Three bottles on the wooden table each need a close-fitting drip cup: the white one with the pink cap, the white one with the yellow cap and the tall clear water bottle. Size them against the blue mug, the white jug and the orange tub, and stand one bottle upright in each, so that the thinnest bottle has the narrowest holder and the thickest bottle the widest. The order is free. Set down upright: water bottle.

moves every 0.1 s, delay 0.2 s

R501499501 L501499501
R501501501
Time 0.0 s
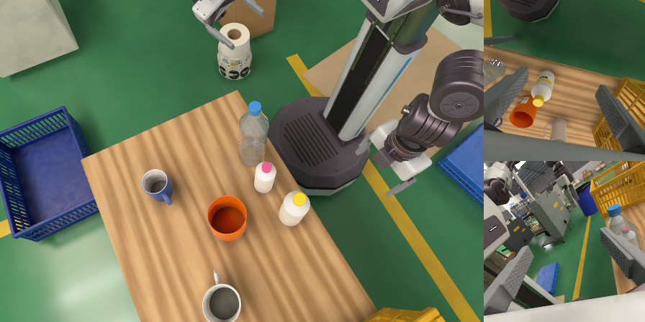C567 R509659410571507430431529434104e495651514 L579675317500600500546500411104e631571310

R501504501e499504498 L501498501e499501502
R501509501e499510498 Le501504504
R501513501e499515498 Le503506506
R501516501e499517498 Le503508507
R501518501e499518499 Le504508507
R501519501e499519499 Le503509507
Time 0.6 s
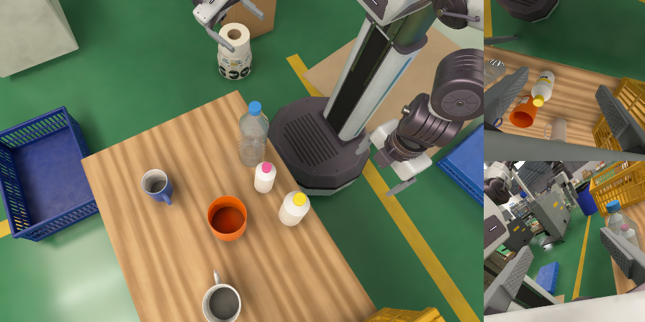C567 R509663410571507430431530434104e495655514 L579675318500600500546500411104e632573311

R501517501e499519498 Le503508507
R501515501e499517498 L501500501e502508507
R501512501e499513498 Le501506505
R501508501e499508499 Le499504503
hold
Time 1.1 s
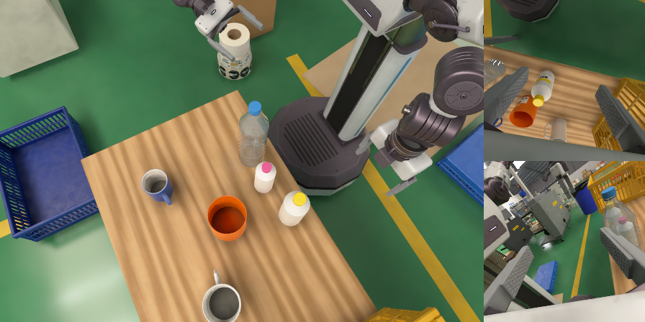C567 R509672410571507430431530434104e495664514 L579675318500600500546500411104e635577314

R501501501
hold
hold
hold
hold
L501500500500501501500
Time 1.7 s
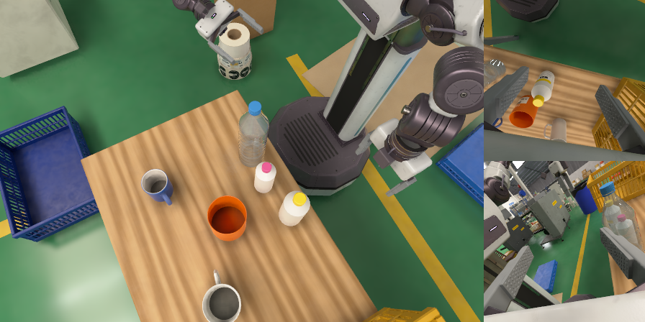C567 R509674410571507430431530434104e495666514 L579675318500600500546500411104e636578315

L501501499500503501500
L501501498499506502500
L501501497499509502500e503501500
L501502497499511503500
L500503495498513504500e507504500
L500504495498516505500e509506500
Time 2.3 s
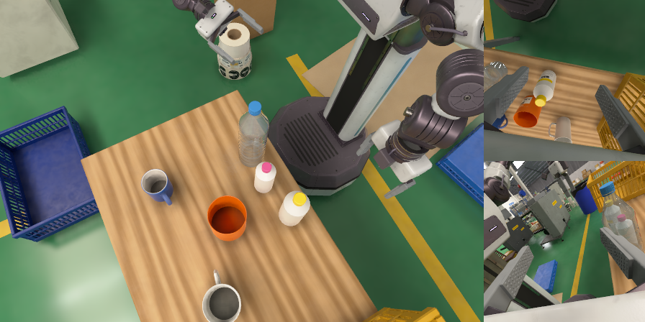C567 R509674410571507430431530434104e495666514 L579675317498600500539501408104e638580315

L500504494497518505500e510506500
L499505493496521505500e511509498
L499506493496523506500e512511499
L498507493495525506500e513512499
L498507493493526506500e514514498
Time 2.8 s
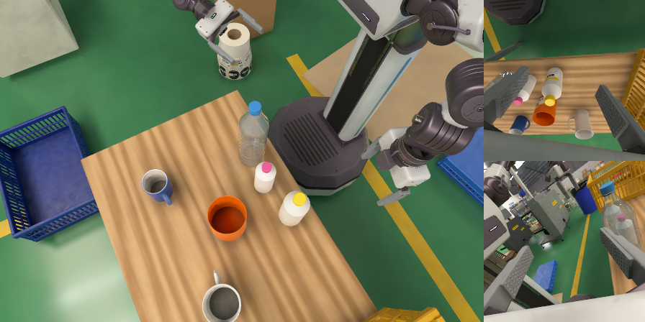C567 R509674410571507430431530434104e495666514 L579678313490599498511499401104e643583315

L497508494492528506500e513516497
L496509494491529506500e513516497
L495510494490531506500e512517498
L493509495489532506500
L492510496488533506500
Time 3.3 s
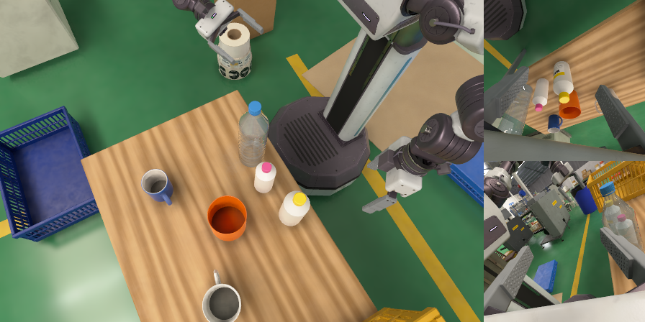C567 R509674410571507430431529434104e495666514 L577682310477597494466487407104e651590314

L491509497486533506500
L490510498485533505500e508522496
L488510499484534504500e506524494
L486510500483534504500e505525494
L486509501482533504500e503524495
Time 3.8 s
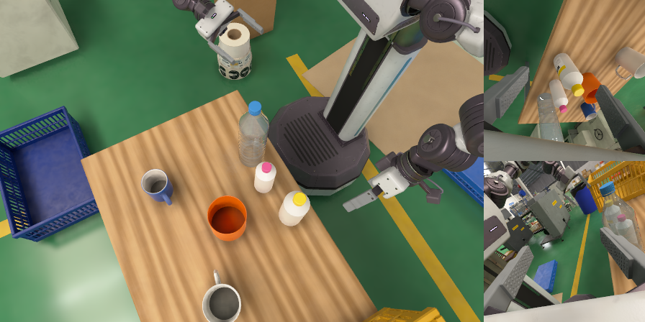C567 R509674410571507430431530434104e495666514 L572687307463592491424464445104e656600313

L486508502481532503500e502524495
L485507503480532502500e499523494
L484507503480531502500e497523494
L483506503480530502500e498520495
L484506504479529501500e497518495
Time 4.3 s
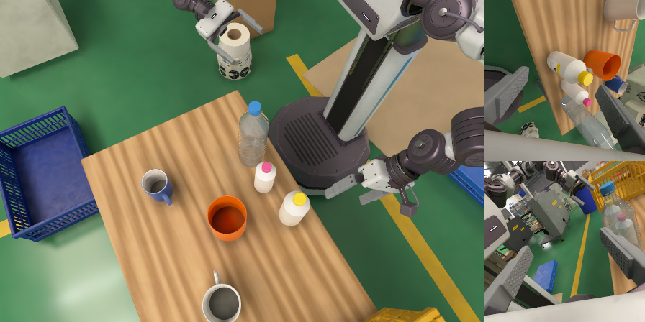C567 R509674410571507430431530434104e495666514 L566692307452587488412452501104e658611311

L484505505479527501500e493518494
L484503505481525501500e493517494
L485502505482523500500e493515495
L487502505482522500500e494514494
L488502505483520500500
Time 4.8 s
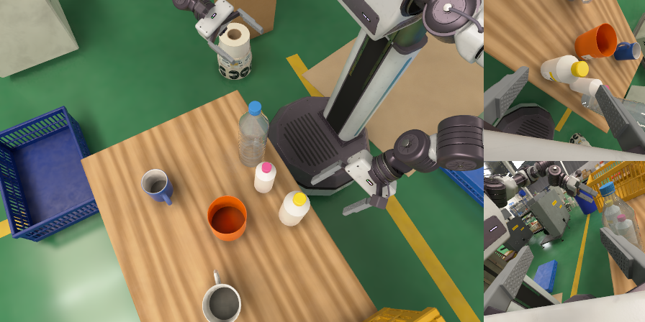C567 R509674410571507430431529434104e495666514 L556695309442580485432463563104e656620308

L488501505484518500500
L490501504486516499500
L491500504488514499500
L493500503489511499500
L494500503491509500500
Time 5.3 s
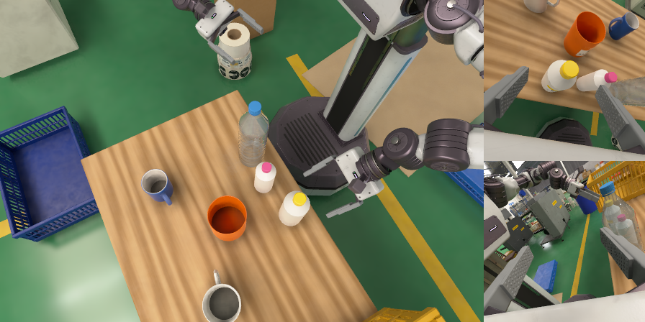C567 R509674410571507430431530434104e495666514 L550697311437576483458485590104e653625306

L496499503493507500500
L497499502495505500500
hold
L500500502499501500500
L501499501
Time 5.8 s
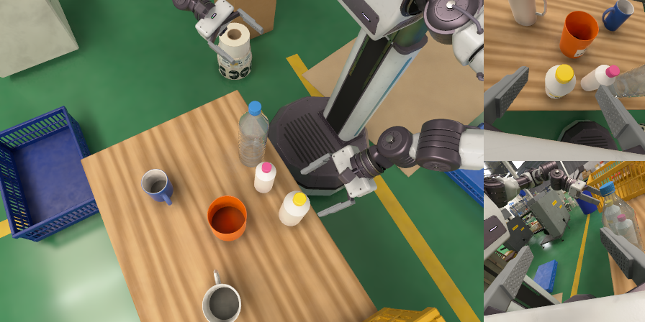C567 R509674410571507430431530434104e495666514 L547697312435574482472499596104e651627306

hold
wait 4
L501499502
hold
hold
L500499500500500500461
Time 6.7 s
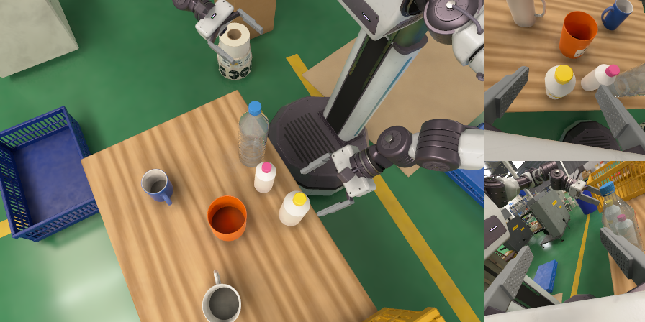C567 R509674410571507430431530434104e495666514 L547697312435574482473500596104e651627306

L497503499
L493509498
L487516498
L484519496
L485517497
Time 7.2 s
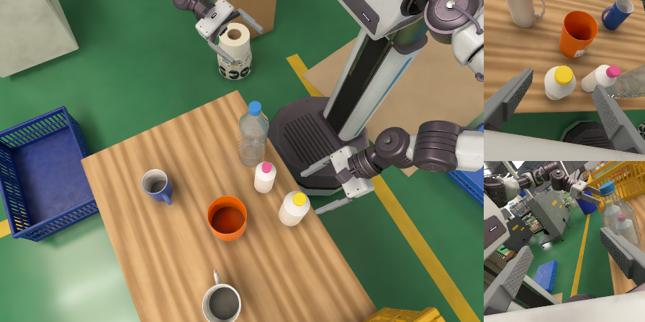C567 R509674410571507430431530434104e495666514 L546698312435574482473500596090e649629305

L489512497
L495506499
hold
hold
hold
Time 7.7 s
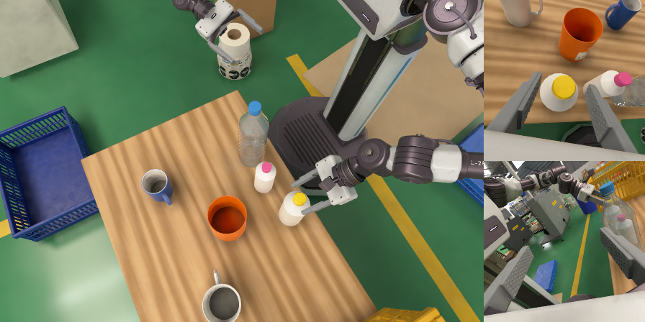C567 R509674410571507430431530434104e495666514 L539706310435574482473500596065e643636303

hold
L501499501500500500460
L501499501500500500460
L501499501500500500460
L500499501500500500460
L500499501500500500464
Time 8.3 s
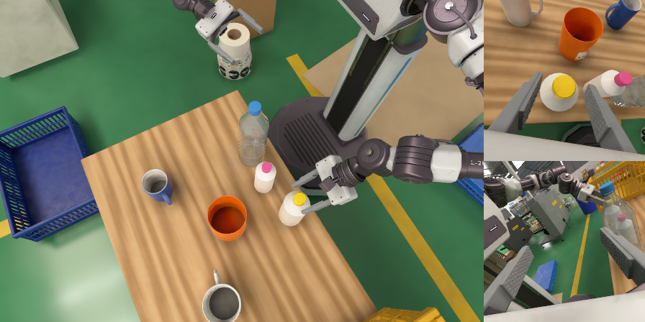C567 R509674410571507430431530434104e495666514 L539706310435574482473500596060e643636303

hold
hold
hold
hold
hold
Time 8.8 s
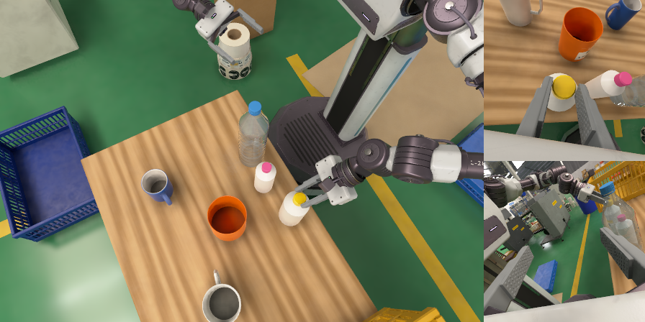C567 R509674410571507430431530434104e495666514 L539706310435574482473500596033e643636303

L501492501
L501484501
L500471498499498500500
L499460496499497501500
L499457492499495501500
L498458487500494500500
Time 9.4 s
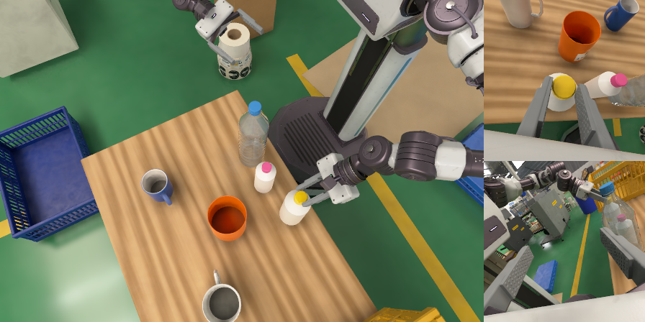C567 R509674410571507430431530434104e495666514 L539701310436575482473500596033e643635303

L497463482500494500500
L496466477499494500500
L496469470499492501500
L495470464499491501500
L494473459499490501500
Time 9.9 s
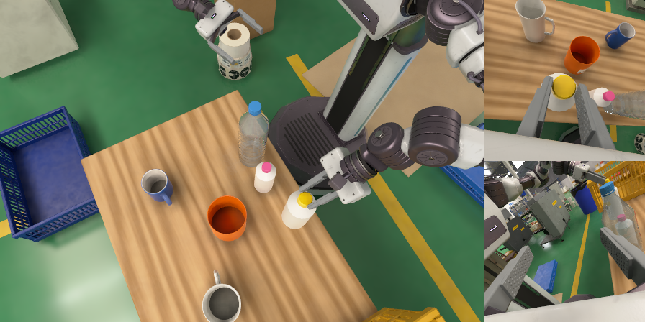C567 R509674410571507430431530434104e495666514 L537683302438575476464500593033e639632302

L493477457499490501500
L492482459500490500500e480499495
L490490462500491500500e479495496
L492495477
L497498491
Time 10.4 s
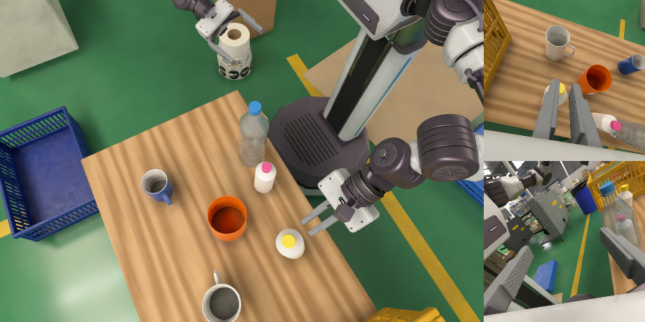C567 R509674410571507430431529434104e495666514 L534671282442574466449500586015e632631300

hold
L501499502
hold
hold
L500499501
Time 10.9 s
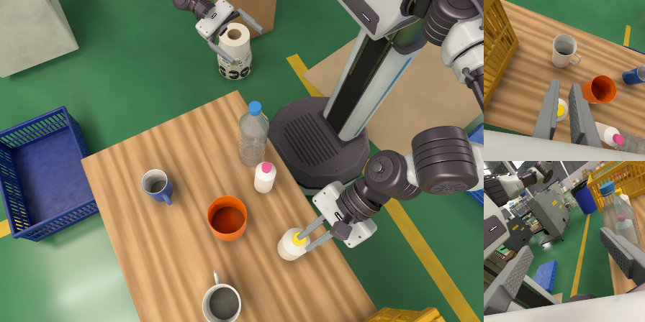C567 R509674410571507430431529434104e495666514 L531669276444574463445500584015e629630299

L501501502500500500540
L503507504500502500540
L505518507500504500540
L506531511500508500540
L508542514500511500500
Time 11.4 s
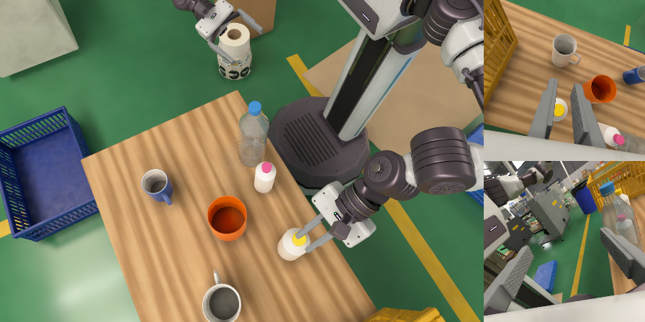C567 R509674410571507430431530434104e495666514 L531671276444574464446500584025e629630299

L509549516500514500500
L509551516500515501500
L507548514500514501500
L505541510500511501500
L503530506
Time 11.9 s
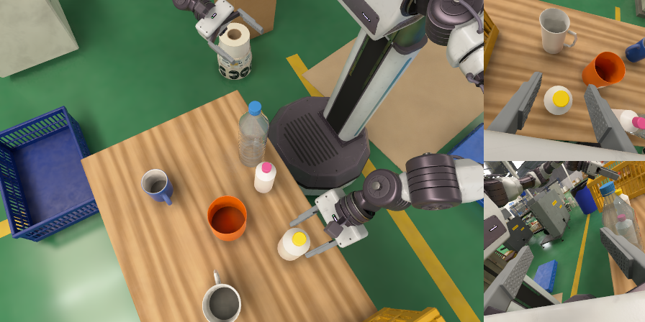C567 R509674410571507430431530434104e495666514 L535692282438575475463500593065e641633302

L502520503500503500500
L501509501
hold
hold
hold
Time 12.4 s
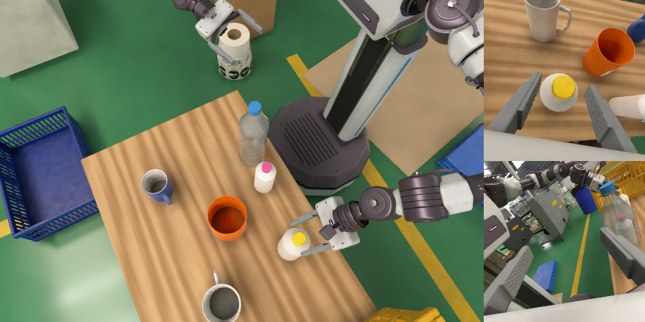C567 R509674410571507430431530434104e495666514 L536706285436574482473500596065e642635303

hold
L500499501500500500460
L501499501500500500460
L501499501500500501460
L501499501500500501460
L501499502500500500466
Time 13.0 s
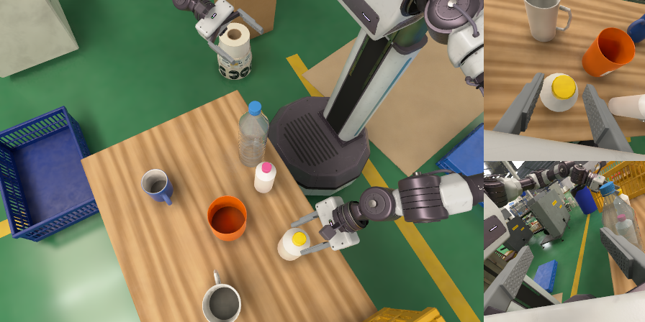C567 R509674410571507430431530434104e495666514 L536706285436574482473500596054e642635303

hold
hold
hold
hold
hold
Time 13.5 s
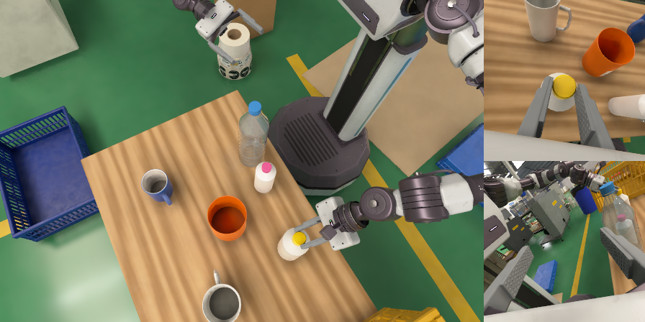C567 R509674410571507430431530434104e495666514 L536706285435574482473500596032e643635303

hold
hold
L500498502
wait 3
L500491502
L500481501
L499465498499497501500
L500455496499495501500
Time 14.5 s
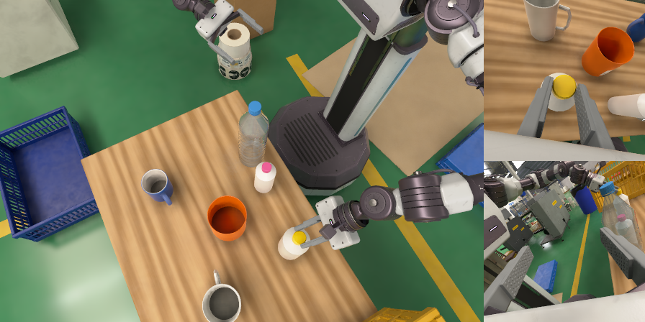C567 R509674410571507430431530434104e495666514 L536705285436575483473499596032e643635303

L498451491499493501500
L496453485500492501500
L493458477500490500500
L492461471499489500500
L490466466499488501500
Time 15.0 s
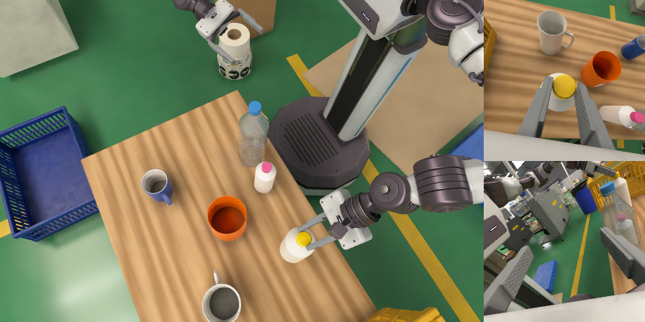C567 R509674410571507430431530434104e495666514 L535685280438574476464500593032e641631302

L489469462499488501500e469500493
L488475461500488501500e468498493
L486480464499489501500
L480485470499490501500
L473486475499490501500
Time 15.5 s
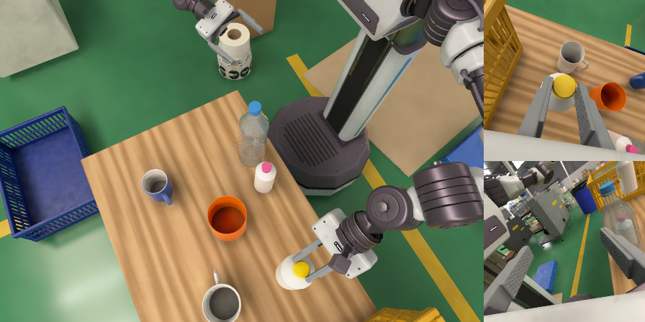C567 R509675410571507430431530434104e495666514 L529671262444575464446500584032e628631299

L464489479499490501500
L457490482499489501500
L452492487499490500500
L453493492500491500500
L462495496499493501500
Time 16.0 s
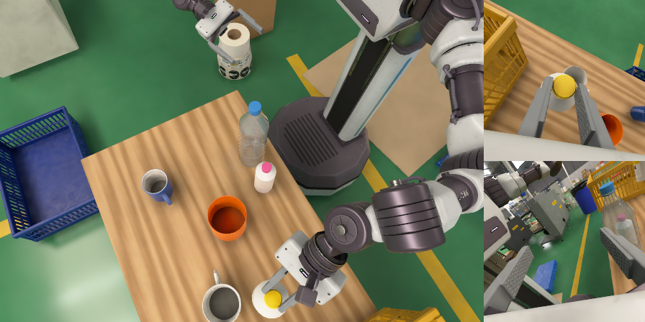C567 R509674410571507430431530434104e495667515 L513666249451574454432500573032e606630299

L474495498499495501500
L489497500
L497496501
hold
hold
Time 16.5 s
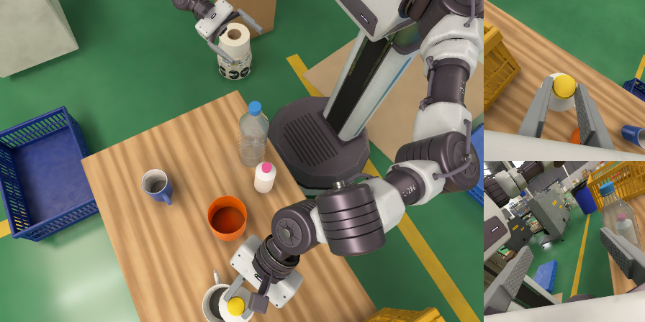C567 R509674410571507430431530434104e495667515 L498665247455574450426500567032e586626303

hold
L492498502
L483500502
L475504502
L475510501
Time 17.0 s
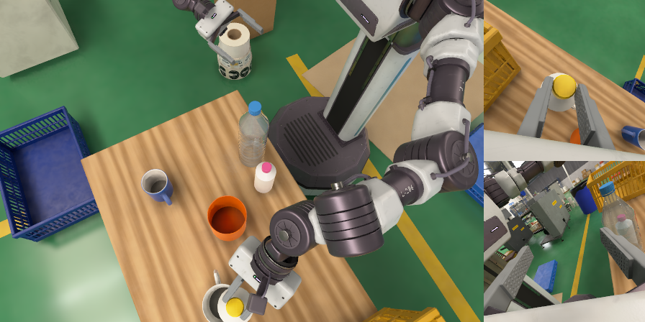C567 R509674410571507430431530434104e495667515 L496666247455574450426500567032e585626304

L484514501
L495517502
L502519502
L503521502
L502529502
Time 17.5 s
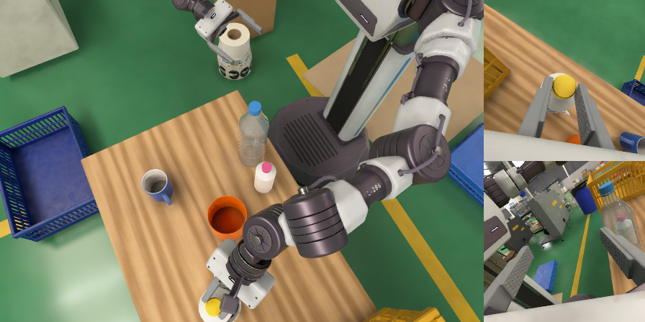C567 R508674410571507430431530434104e495667515 L487673247455574450426500567032e576628308

L501537503
L501543503
L502543502
L502539502
L502533502
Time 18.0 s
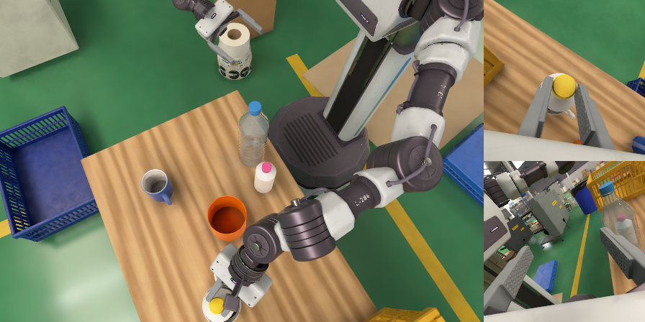C567 R508674410571507430431530434104e495667515 L487691247455574450426500567032e578637307

L501522502
L502513502
L502504502
hold
hold
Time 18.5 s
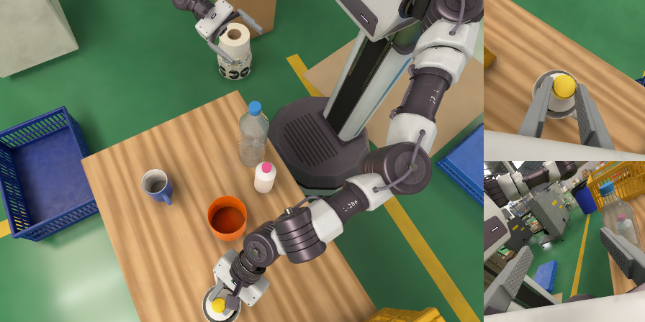C567 R509674410571507430431530434104e495667515 L487705247455574450426500567032e577645309

hold
L501498502500500500500
hold
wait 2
L501499501500500500532
hold
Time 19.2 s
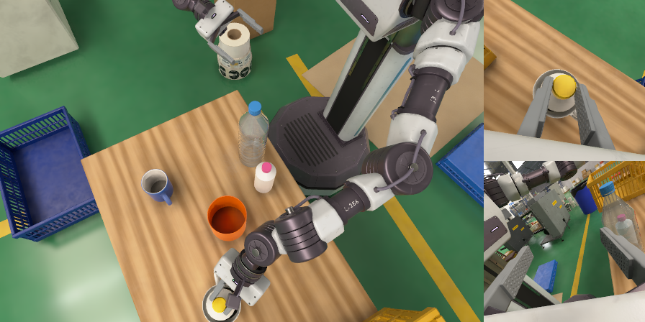C567 R509674410571507430431530434104e495667515 L488705247455574450426500567032e578646309

hold
hold
hold
hold
hold
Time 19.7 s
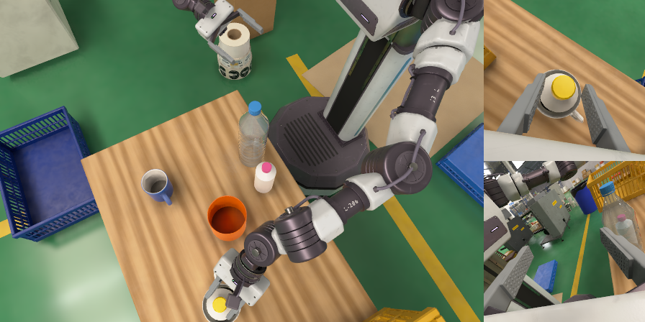C567 R509674410571507430431530434104e495667515 L488705247455574450426500567058e577645309

hold
hold
hold
L502499501
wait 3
L505494505500500500538
L509488510
L513478519500502500500
L516472528500505500500
L517468538500510500500
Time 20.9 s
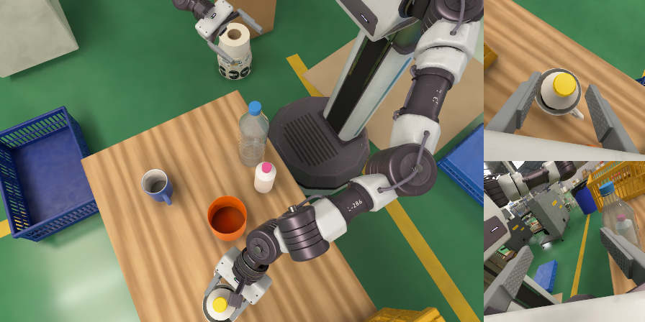C567 R508674410571507430431530434104e495667515 L489703248455574450426500567070e581645307

L516470545500514500500
L513472550500518500500
L512474550501520501500
L511477549501520500500
L511481546501519500500
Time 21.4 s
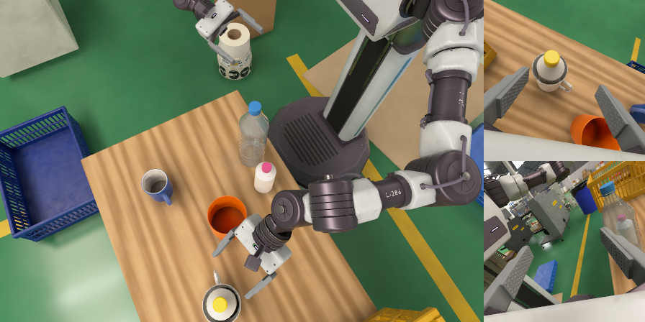C567 R509674410571507430431530434104e495667515 L497689266446573458439500579102e597642301

L511484547500520500500
L511487547501520501500
L511490548501520501500
L511492547501520500500
L512493548500520500500
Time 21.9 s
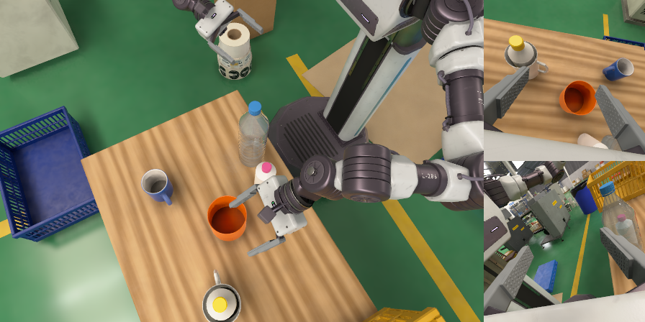C567 R509674410571507430431530434104e495667515 L503680289434572478469500595102e609639299

L512495548500520501500
L513498550500521501500
L514500549501521501500
L515501551501521500500
L515503552501520500500
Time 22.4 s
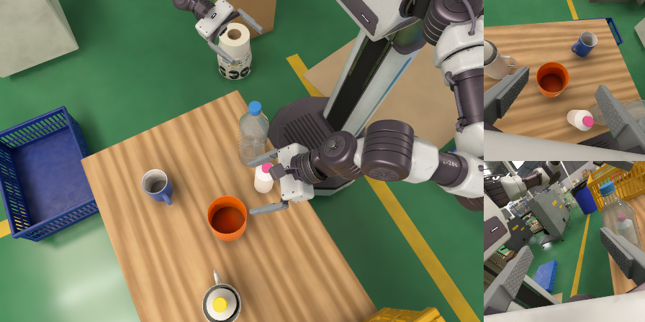C567 R509674410571507430431530434104e495667515 L509678312430572501501500600102e616638299

L515505555500520501500
L517508557500521501500
L517509555501519501500
L516509551501516500500
L512508540501511500500
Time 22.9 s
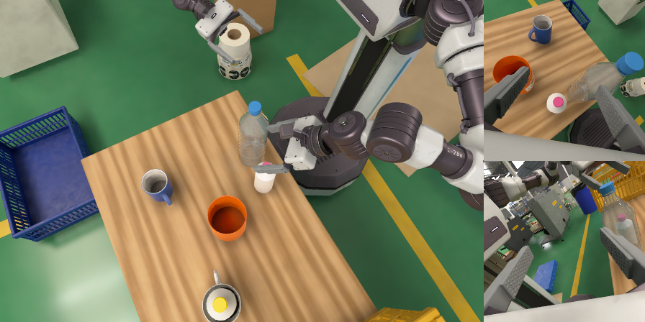C567 R509674410571507430431530434104e495667515 L517680338434571525535500594102e620639299

L509505527500507500500
L505503514500504500500
hold
L501500502
hold
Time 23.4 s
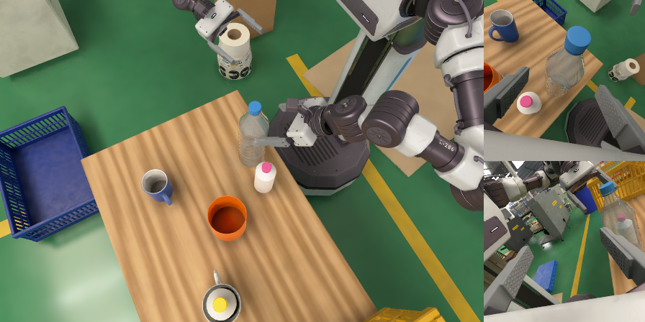C567 R509674410571507430431530434104e495667514 L522683355439571536551500586102e618642299

hold
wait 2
L500499500e500497499
hold
L500499500
hold
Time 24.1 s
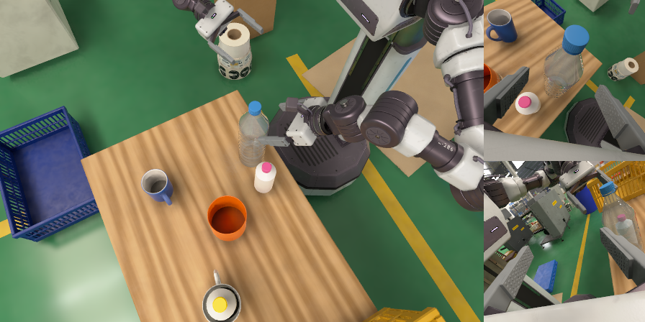C567 R509674410571507430431530434104e495667515 L522684355440571537552500586102e618642299

hold
L497504503
L492509505
L485517510
L481522512
L479525514
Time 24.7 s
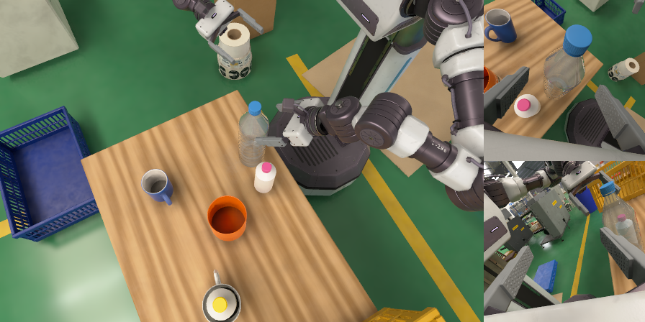C567 R509674410571507430431530434104e495667515 L520686356439571537552500586102e616643299

L480523513500500501500
L484518511
L490512507
L496505504
L499501502
